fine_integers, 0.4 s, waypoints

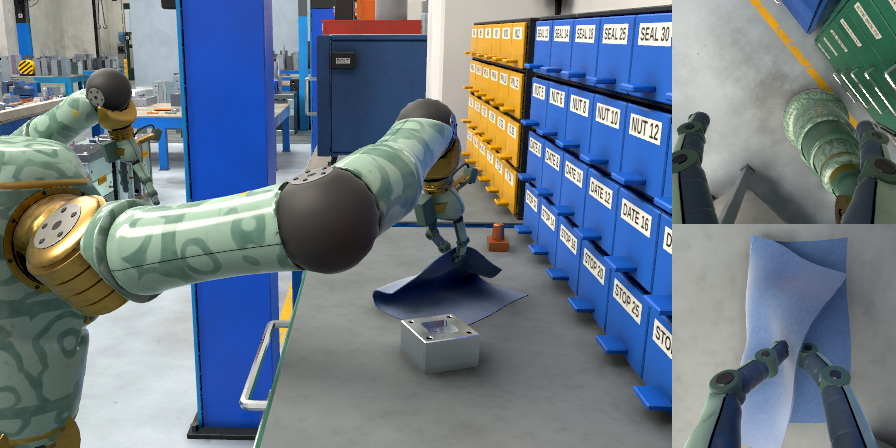R 433 -313 62, 38 5 -93, 7 -100 -3, 0, tips 0 -1 96, 0 3 98. L 299 220 73, 25 5 -97, 1 -100 -5, 83, tips 0 50 96, 0 -49 97. Camera -250 -853 324, 65 72 -25, 74 -67 0
43298,-31285,6212,-30435,-975,-5953,0,0,-137,9588,0,291,9847,29898,22026,7296,-30662,0,-3917,8320,0,4965,9636,0,-4934,9671

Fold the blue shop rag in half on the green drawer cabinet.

43310,-31960,6053,-30120,-876,-5860,0,0,2671,6983,0,-3627,5000,29917,22010,7291,-30677,1,-3916,8320,0,4966,9636,0,-4934,9671
